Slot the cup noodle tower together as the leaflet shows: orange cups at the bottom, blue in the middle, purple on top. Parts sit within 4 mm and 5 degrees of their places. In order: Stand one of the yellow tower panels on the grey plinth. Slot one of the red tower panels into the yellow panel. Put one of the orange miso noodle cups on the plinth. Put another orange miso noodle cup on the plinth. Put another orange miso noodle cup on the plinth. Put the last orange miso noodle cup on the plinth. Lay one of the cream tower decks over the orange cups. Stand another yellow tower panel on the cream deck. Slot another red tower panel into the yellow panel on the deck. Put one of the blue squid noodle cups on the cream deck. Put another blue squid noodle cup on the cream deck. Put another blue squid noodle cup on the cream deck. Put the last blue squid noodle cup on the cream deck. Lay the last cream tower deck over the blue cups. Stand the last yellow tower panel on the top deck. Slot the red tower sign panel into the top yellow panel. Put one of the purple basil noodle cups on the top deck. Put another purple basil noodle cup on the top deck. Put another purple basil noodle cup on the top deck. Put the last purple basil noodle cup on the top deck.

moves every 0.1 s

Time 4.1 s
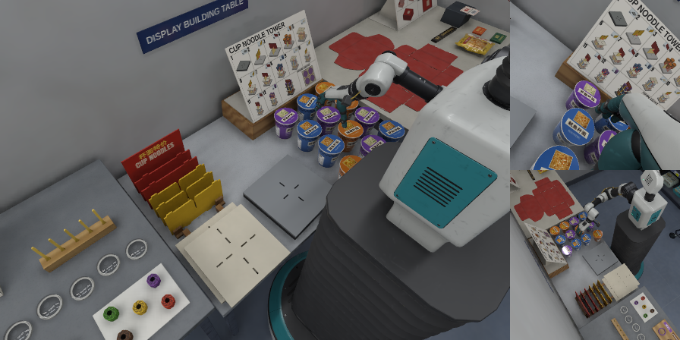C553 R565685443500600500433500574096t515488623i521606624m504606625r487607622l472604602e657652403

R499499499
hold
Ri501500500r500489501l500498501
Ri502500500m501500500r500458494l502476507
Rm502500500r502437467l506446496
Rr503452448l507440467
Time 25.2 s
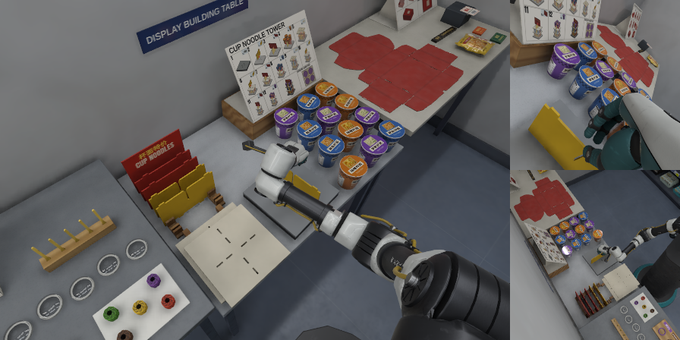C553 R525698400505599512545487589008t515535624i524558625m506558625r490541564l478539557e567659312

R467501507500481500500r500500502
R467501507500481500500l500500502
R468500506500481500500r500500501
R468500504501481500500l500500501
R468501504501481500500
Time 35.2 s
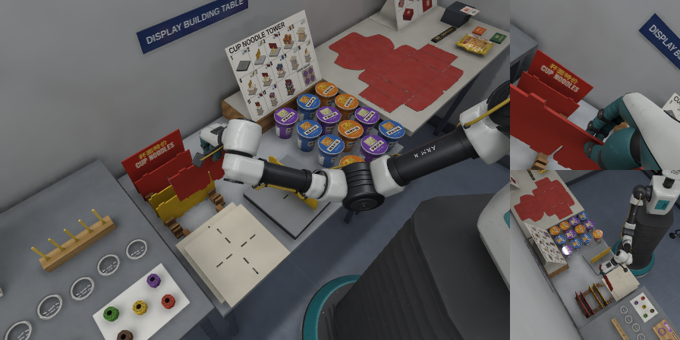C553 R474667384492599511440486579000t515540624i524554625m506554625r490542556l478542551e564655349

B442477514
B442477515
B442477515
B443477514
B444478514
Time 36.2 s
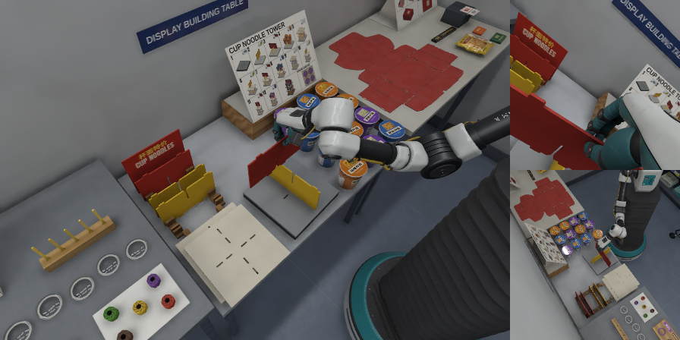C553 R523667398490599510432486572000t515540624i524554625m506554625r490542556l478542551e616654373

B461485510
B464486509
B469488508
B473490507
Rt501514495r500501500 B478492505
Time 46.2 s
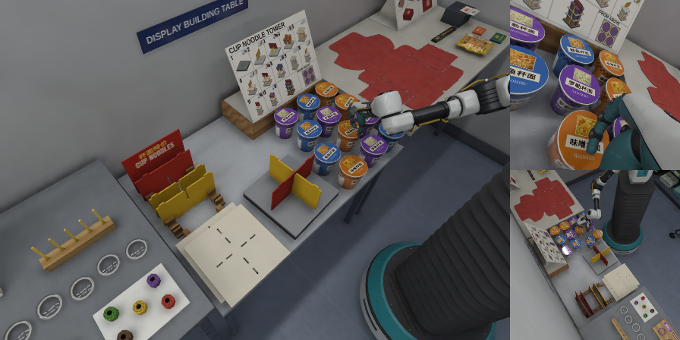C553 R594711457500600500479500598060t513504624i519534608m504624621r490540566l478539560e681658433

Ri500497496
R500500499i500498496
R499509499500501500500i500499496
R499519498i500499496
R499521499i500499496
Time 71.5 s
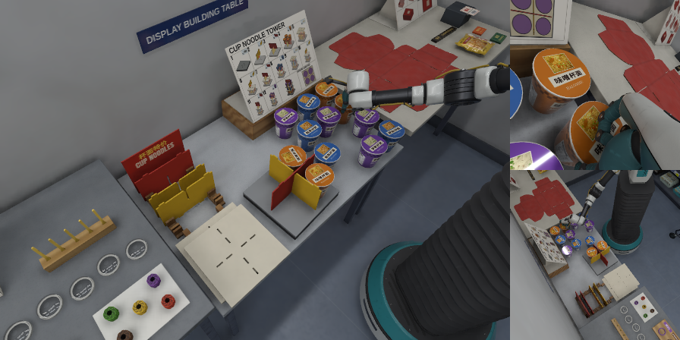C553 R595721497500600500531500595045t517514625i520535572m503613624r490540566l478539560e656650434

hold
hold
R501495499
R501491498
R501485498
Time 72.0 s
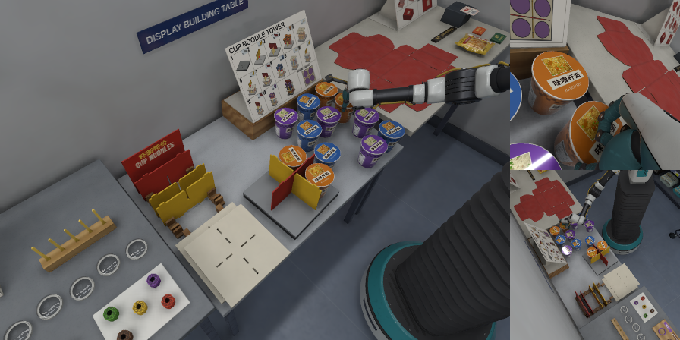C553 R595719497500600500531500595045t517514625i520535572m503613624r490540566l478539560e657649435

R501478499
R498468497500499500500
R496460493500497500500
R493455490500497499500
R491453488500496499500
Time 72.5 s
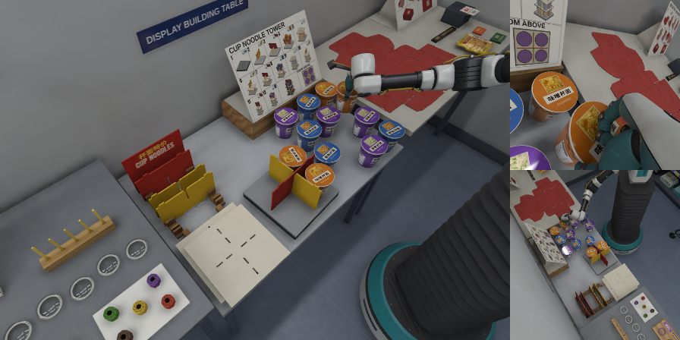C553 R592700494500600501528499596045t517514625i520535572m503613624r490540566l478539560e663645443

R490453487499496500500
R491454487499496500500
R491455488500496500500
R492460489500497499500
R493469491500498499500
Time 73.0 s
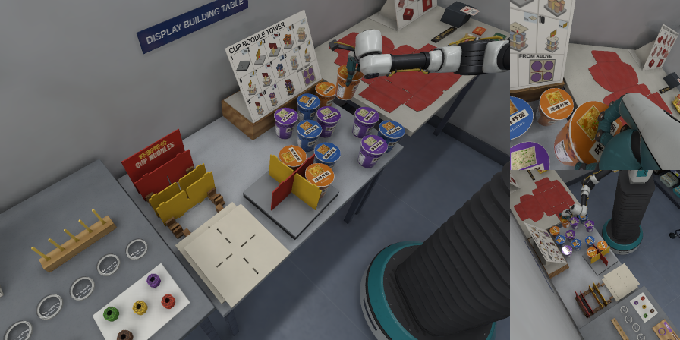C553 R587678488500600501521499598045t517514625i520535572m503613624r490540566l478539560e664635451

R495479494
R498489497499499500500
R500495499
hold
hold
hold
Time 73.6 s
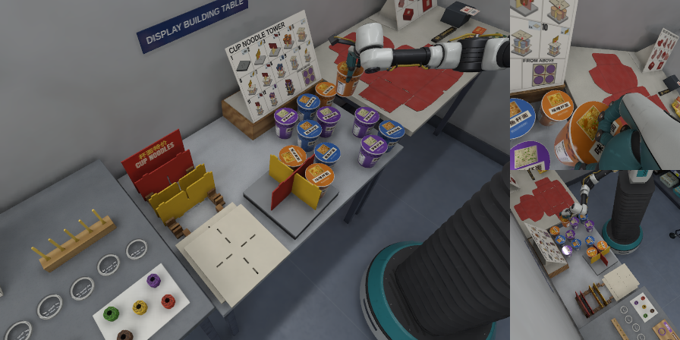C553 R586675488500600500520500598045t517514625i520535572m503613624r490540566l478539560e663633452

hold
hold
R501499498
hold
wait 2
B501500500
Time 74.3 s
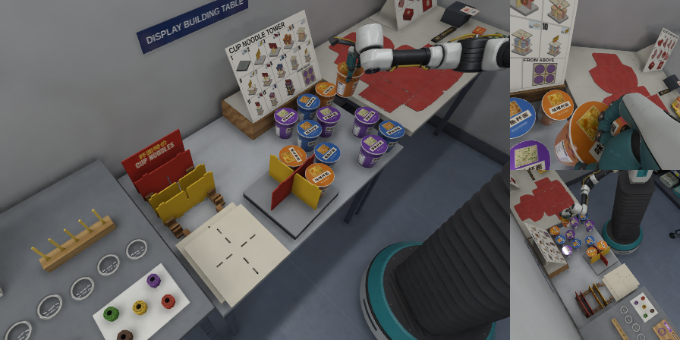C553 R586675487500600500520500598045t517514625i520535572m503613624r490540566l478539560e663634452

B505502500
R500498499 B511506500
R498498498501500500500 B518509500
B524511501
B529514501
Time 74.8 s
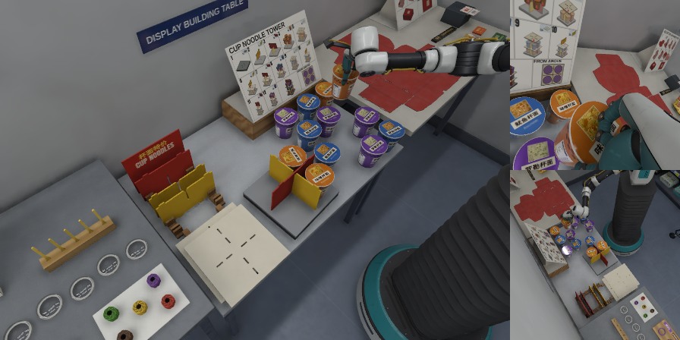C553 R581675484500600500520500598045t517514625i520535572m503613624r490540566l478539560e656634446

B534516500
B538518500
B542520501
B545521501
B548522501
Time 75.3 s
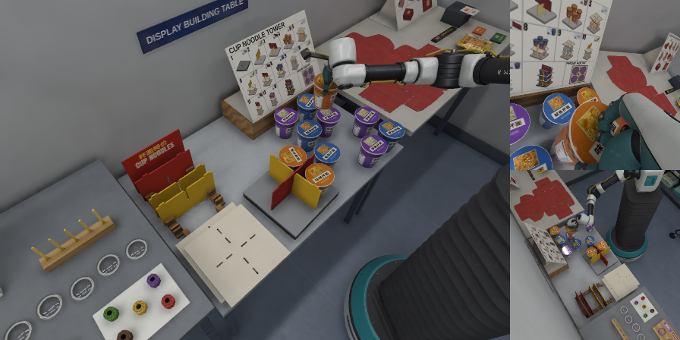C553 R560675468500600500519500598045t517514625i520535572m503613624r490540566l478539560e637634432

B549523501
B550524500
B550524500
B551524501
B550523501
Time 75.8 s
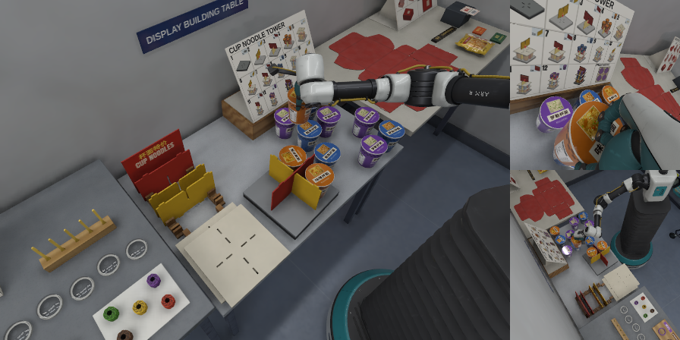C553 R535675449500600500519500598045t517514625i520535572m503613624r490540566l478539560e612634413

R501498499 B548522501
B544521501
B541520500
B536517500
B532515500
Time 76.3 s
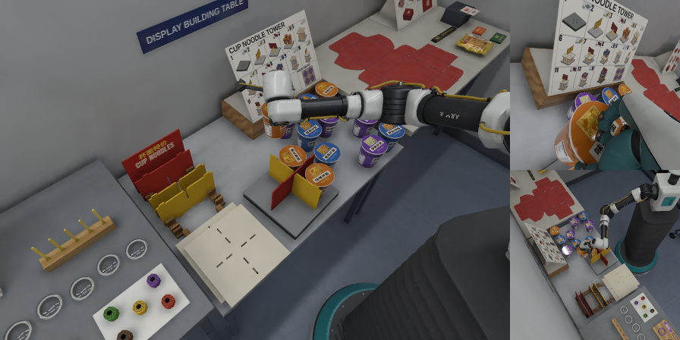C553 R514675432500600500519500598045t517514625i520535572m503613624r490540566l478539560e591634397

B527513501
B522510501
B516507500
B510505500
hold
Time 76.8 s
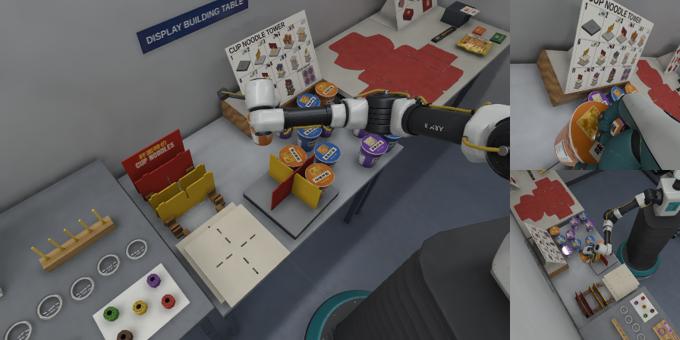C553 R504675425500600500519500598045t517514625i520535572m503613624r490540566l478539560e582633390

hold
hold
hold
hold
hold
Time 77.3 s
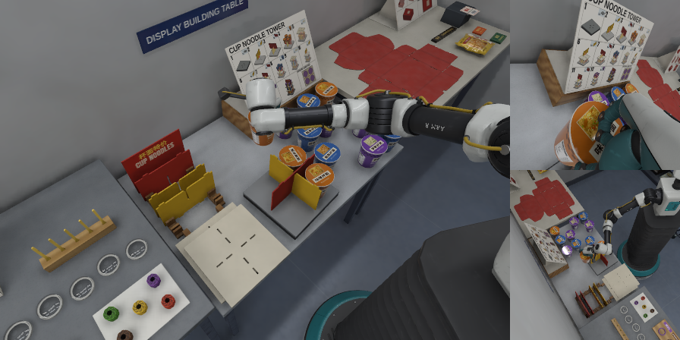C553 R505675425500600500519500598045t517514625i520535572m503613624r490540566l478539560e582634390

hold
hold
hold
R496507494500498500500
R491517489500497500500
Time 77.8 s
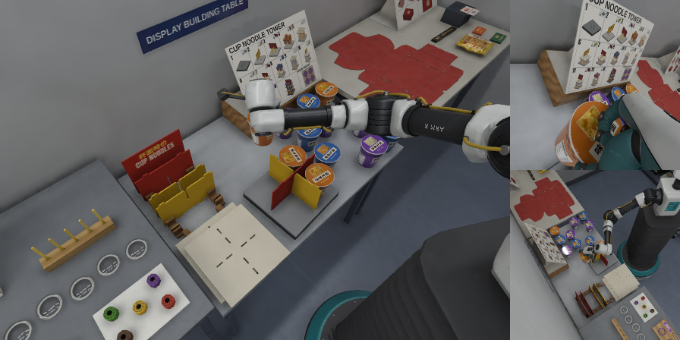C553 R504676424500600500518500598045t517514625i520535572m503613624r490540566l478539560e581635388

R486528483500495500500
R482534479501494500500
R480538477501493500500
R480537477501493501500
R481536478500493501500
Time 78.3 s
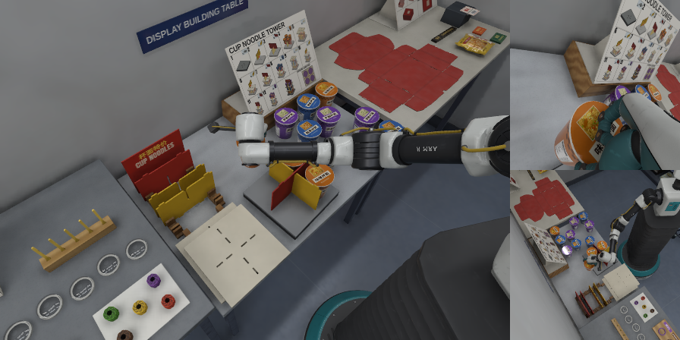C553 R494695414501600500507500600045t517514625i520535572m503613624r490540566l478539560e573649370

R483533480500494500500
R487525485501495500500
R491516489501497501500
R496506495
R500501498
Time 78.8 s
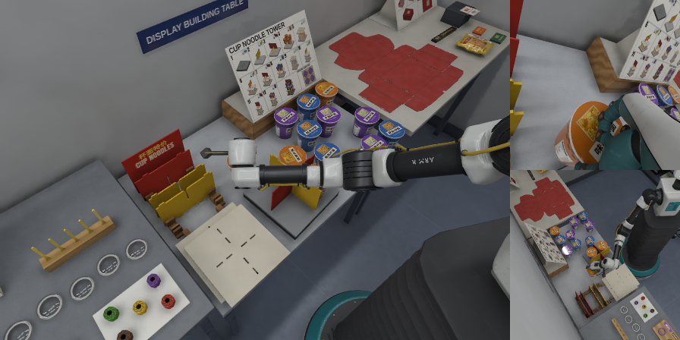C553 R487708407500600500499500600045t517514625i520535572m503613624r490540566l478539560e567653359

hold
hold
hold
hold
R501497500
hold
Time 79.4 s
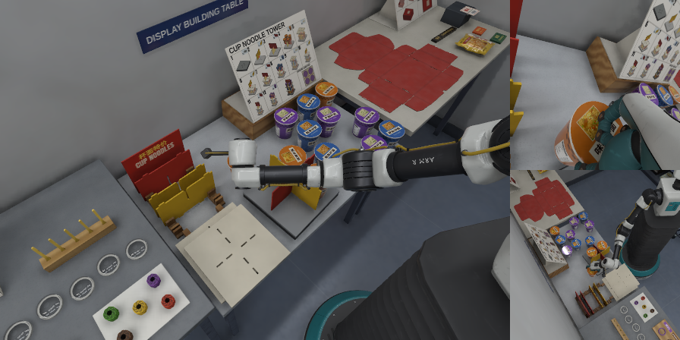C553 R488708407500600501499499600045t517514625i520535572m503613624r490540566l478539560e567653359

R501497500
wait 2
R510498494
R520498488
R527498484
R529498483
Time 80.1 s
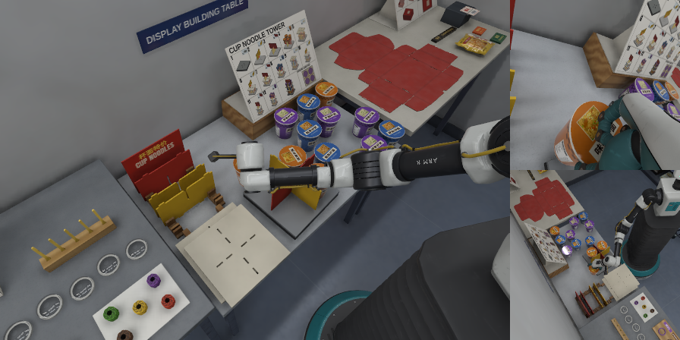C553 R494708403500600501499499600045t517514625i520535572m503613624r490540566l478539560e576656362

R530498483499500500500
R529499483
R527502484
R522505486
R513509491
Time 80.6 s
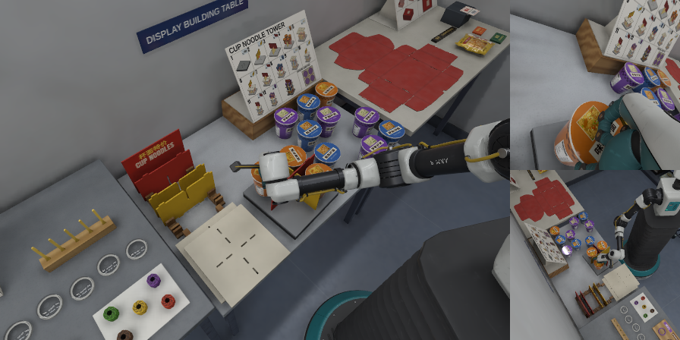C553 R509709395500600500499500600045t517514625i520535572m503613624r490540566l478539560e591659367

R505511496
R501507498
hold
hold
hold
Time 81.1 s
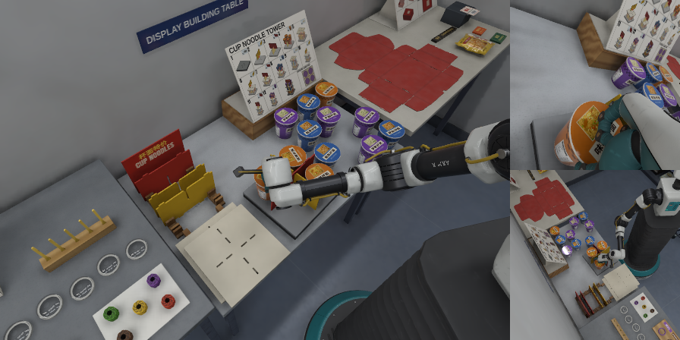C553 R510713394500600500499500600045t517514625i520535572m503613624r490540566l478539560e592661365

hold
hold
R499498499
hold
R500499499
hold
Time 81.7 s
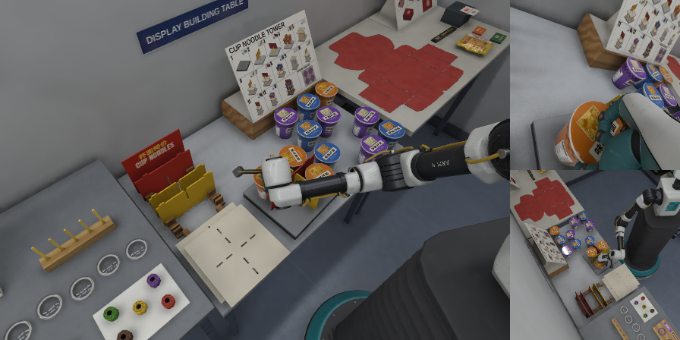C553 R510713394500600500499500600045t517514625i520535572m503613624r490540566l478539560e592661365

hold
Rt497493500m500509498
Rt495481498m500515494
Rt495480498m500515494
Rt498487498m500510496
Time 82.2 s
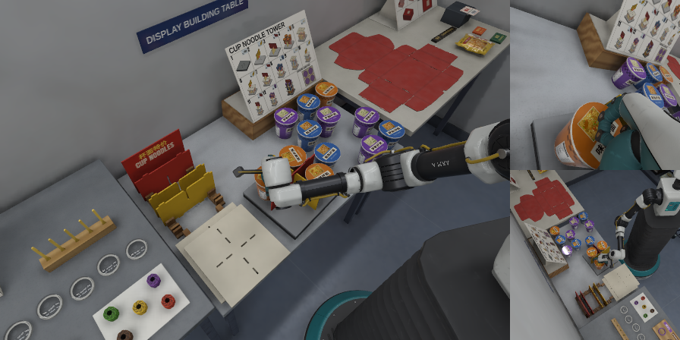C553 R510713394500600500499500600068t513498624i520535572m503626619r490540566l478539560e592661365

Rt500501500m500501501
Rt501508501m501496503
Rt500508501
Rt500506500
Rt500503500
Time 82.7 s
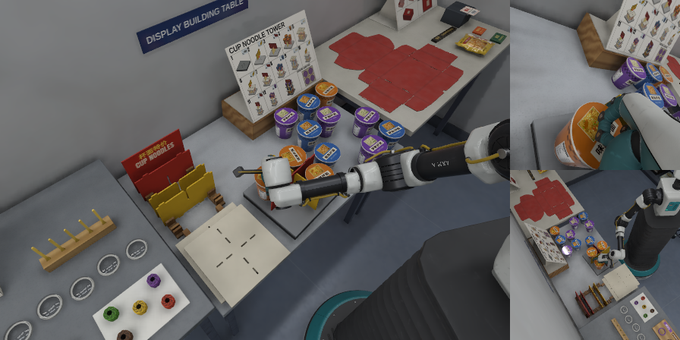C553 R510713394500600500499500600061t513504624i520535572m504626621r490540566l478539560e592661365

hold
hold
R500494499
R500489499
R500482500500499500500
R497478503500498500500
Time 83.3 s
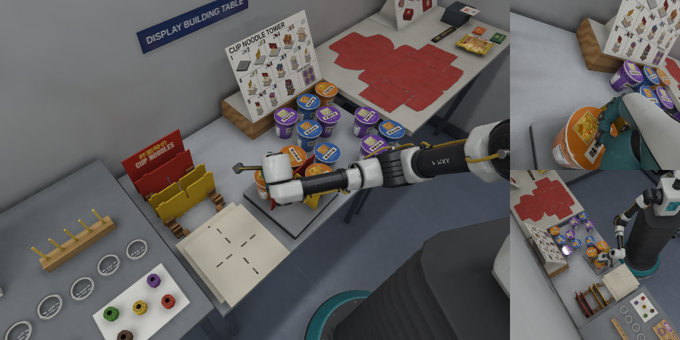C553 R510708394500600500498500600061t513504624i520535572m504626621r490540566l478539560e592659367

R486480515500495500500
R475485528500491500500
R471491536500489500500
R473497537500489500500
R480499530500492500500
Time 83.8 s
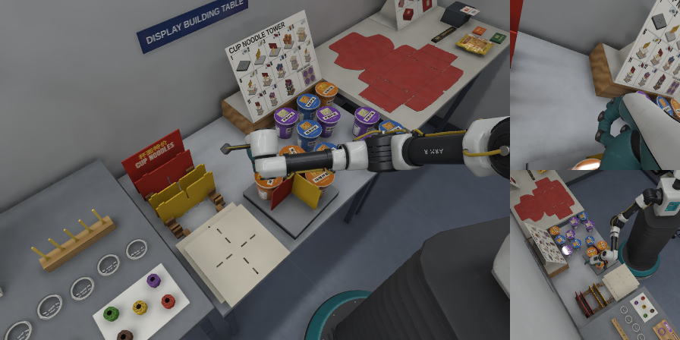C553 R498703409500600499483501599061t513504624i520535572m504626621r490540566l478539560e584652374

R488499520501494501500
R495498510
hold
hold
R501499499500500500500
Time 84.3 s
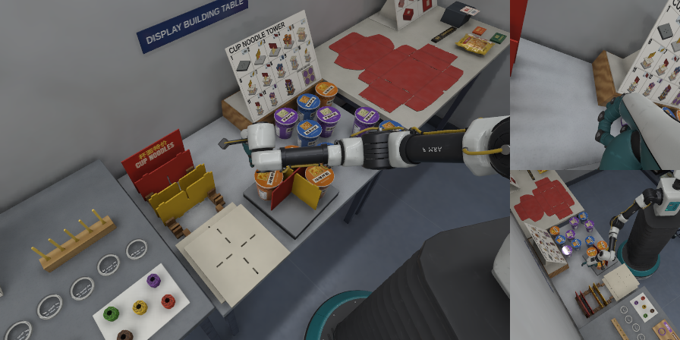C553 R495703415500600500478500598061t513504624i520535572m504626621r490540566l478539560e581650374

R500499499
hold
hold
B500496494
B501488485
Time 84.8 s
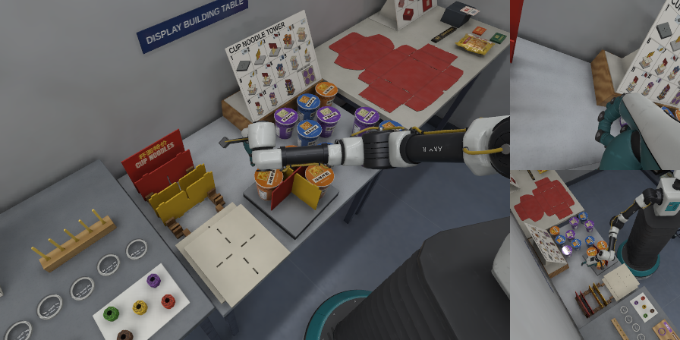C553 R496703417500600500479500598061t513504624i520535572m504626621r490540566l478539560e581651375

B502480474
B502472464
B502465456
B503459448
R501498499 B503456443
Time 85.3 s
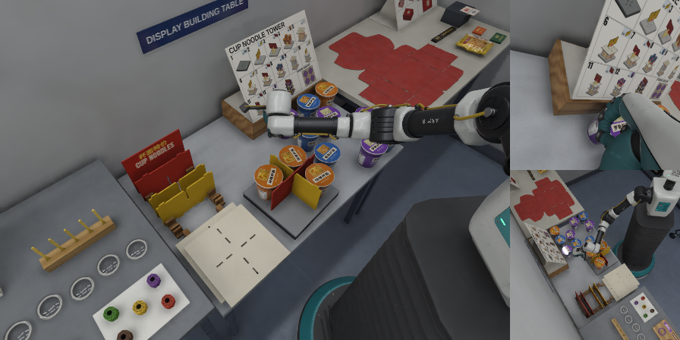C553 R515703454500600500495500600061t513504624i520535572m504626621r490540566l478539560e591650396

B502453439
B502452437
B502452438
B502454441
B502459446
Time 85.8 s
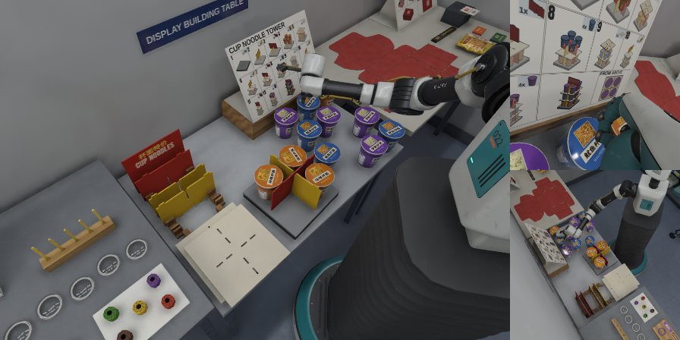C553 R552704499500600500518500598061t513504624i520535572m504626621r490540566l478539560e614650425

B502463451
B502468459
B502476468
B501485479
B501492490
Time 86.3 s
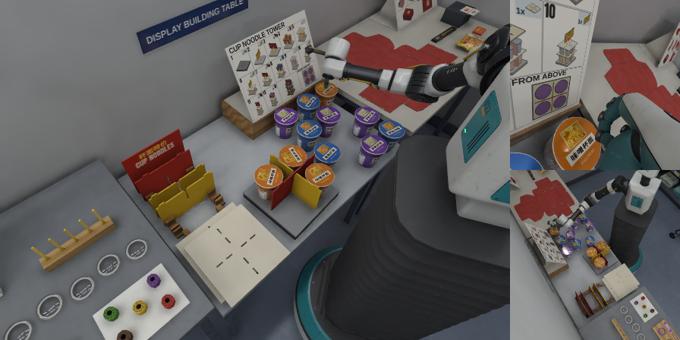C553 R577703518500600500530500595061t513504624i520535572m504626621r490540566l478539560e630651439

hold
hold
hold
hold
hold
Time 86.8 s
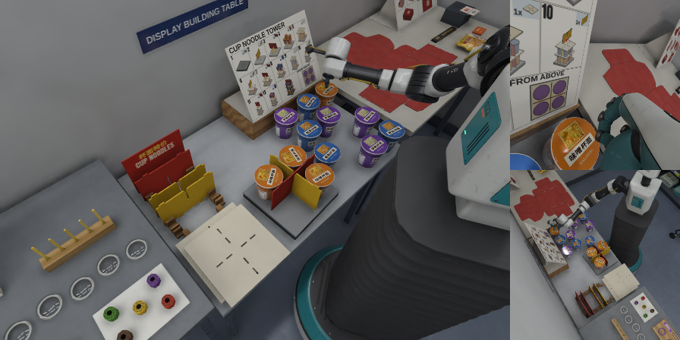C553 R576703518500600500530500595061t513504624i520535572m504626621r490540566l478539560e630651440

hold
hold
hold
R500511498
R500525498
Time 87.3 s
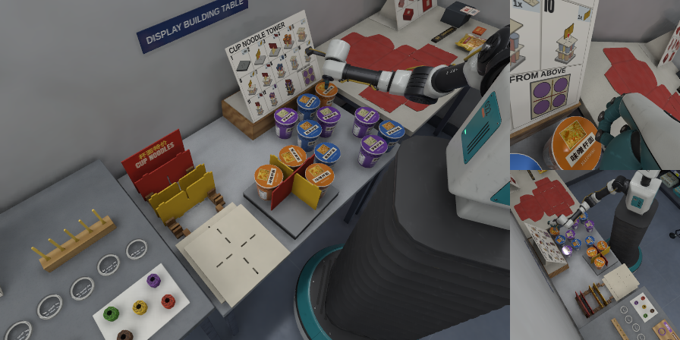C553 R577707518500600500531500595061t513504624i520535572m504626621r490540566l478539560e630651439

R499530498
R499529498
R499524498
R500518498
R500510498
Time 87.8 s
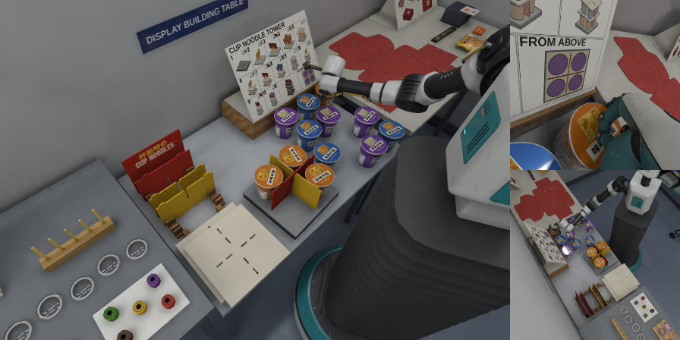C553 R576720518500600500530500595061t513504624i520535572m504626621r490540566l478539560e622655434

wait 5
R501498499
hold
hold
hold
Rt502510500m500488504
hold
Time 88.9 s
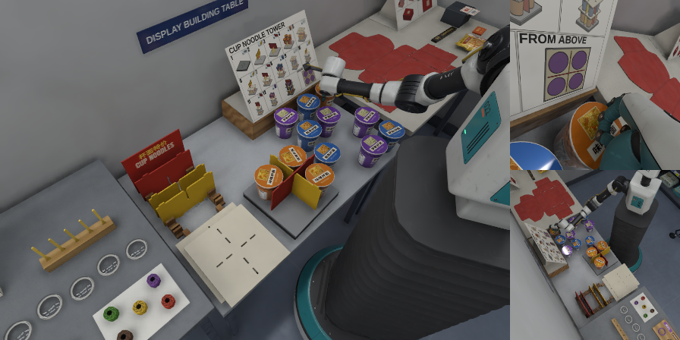C553 R576721518500600500530500595057t513507624i520535572m504622622r490540566l478539560e622655434

Rt501508500m500490503
Rt500505500m500492501
Rt501508500m500490502
Rt501511500
Rt502514500
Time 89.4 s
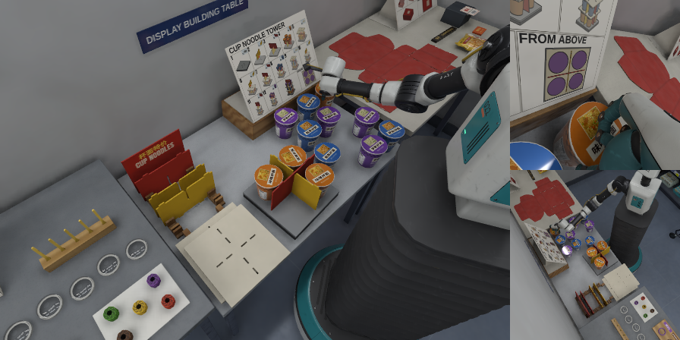C553 R576721518500600500530500595048t515512624i520535572m504614624r490540566l478539560e622655434

Rt502517499
Rt501518498
hold
hold
R501495499
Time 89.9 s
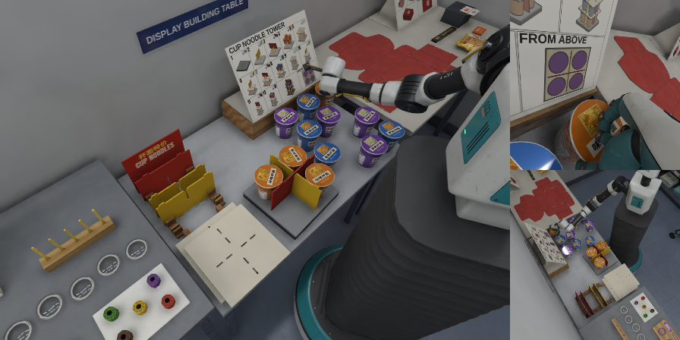C553 R576721518500600500530500595045t517516625i520535572m503618623r490540566l478539560e622655434

R501491499
R500483499
R499475499500499499500
R498463498500495498500
R496455496499490498500
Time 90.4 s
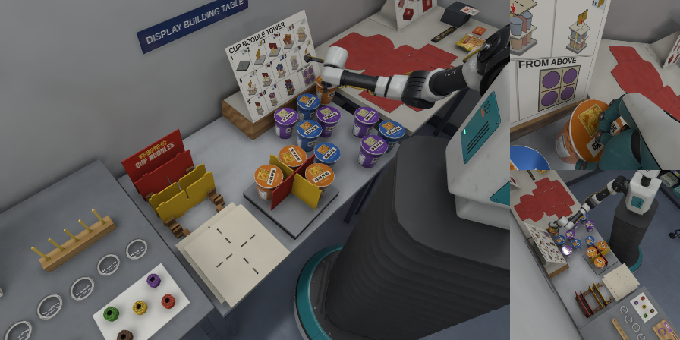C553 R576708518501600500526500597045t517517625i520535572m503618623r490540566l478539560e627653437

R491451494499486499500
R484452491500483499500
R478457487500482500500
R474465482499482500500
R470473477499482501500
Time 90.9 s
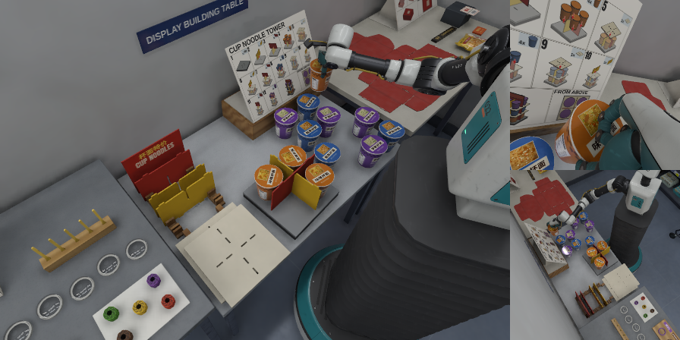C553 R565687511502600500494500600045t517517625i520535572m503618623r490540566l478539560e636647443

R468478473500482501500
R469482470500482501500
R469483468500482501500
R471482467499482500500
R472481466499482500500
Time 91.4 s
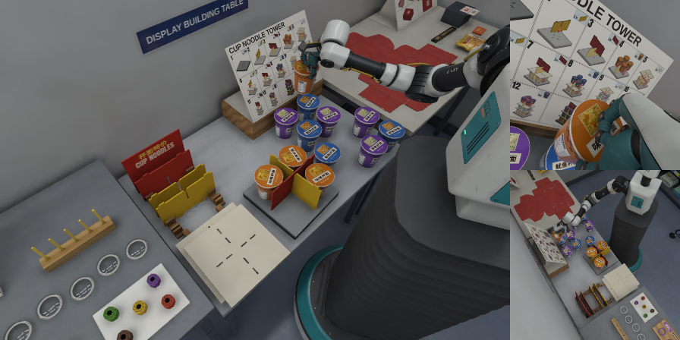C553 R549678494501600500461500592045t517517625i520535572m503618623r490540566l478539560e630651439

R475481467500483501500
R478482470500484501500
R483486477500488500500
R488490484500492500500
R494495491
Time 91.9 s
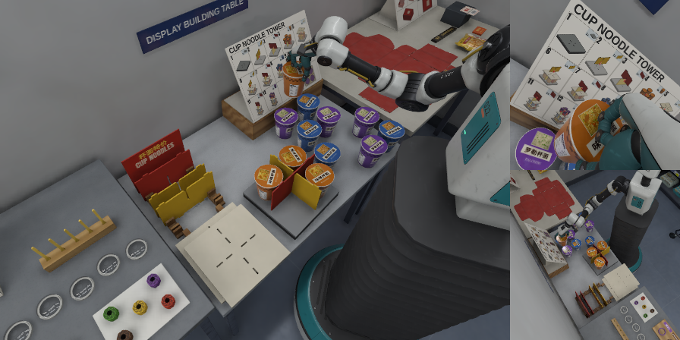C553 R540671482501600501442500581045t517517625i520535572m503618623r490540566l478539560e623654435

R499497497
hold
R501498499500499500500
hold
hold
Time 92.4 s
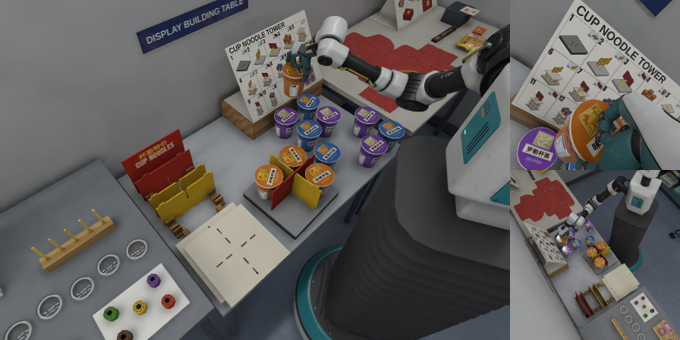C553 R539671482501600500440500580045t517517625i520535572m503618623r490540566l478539560e623654435

hold
B500504498
B500510495
B501517492
B501524489
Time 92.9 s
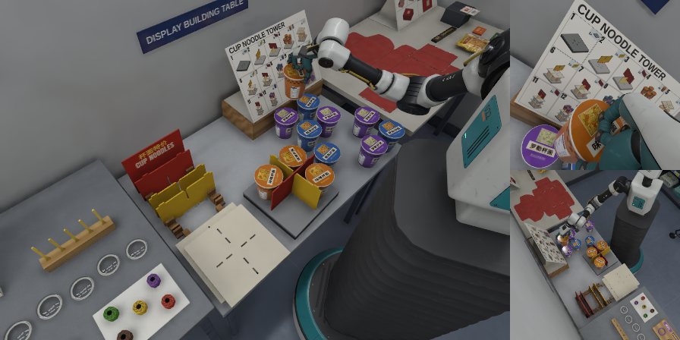C553 R540671478501600500442500581045t517517625i520535572m503618623r490540566l478539560e623655431

B501531485
B502538482
B503543479
B503549476
B503554474
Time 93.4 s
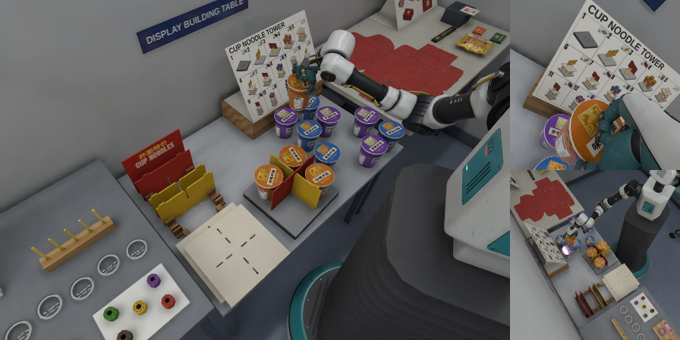C553 R543671462501600500448500586045t517517625i520535572m503618623r490540566l478539560e621655410

B503558472
B504563470
B504565468
B504567467
B505569467
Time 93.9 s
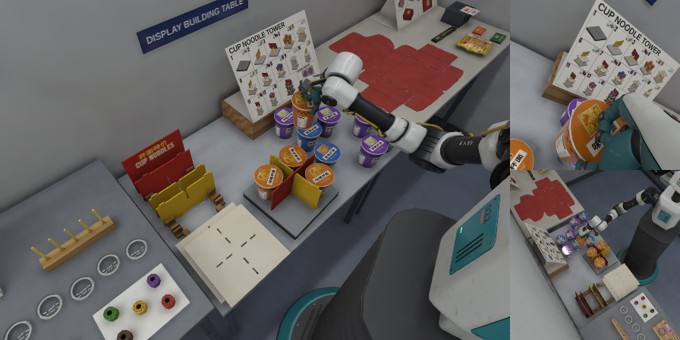C553 R544671437501600500459500591045t517517625i520535572m503618623r490540566l478539560e616655377

B505572466
B505572465
B504571465
B504570466
B504568467
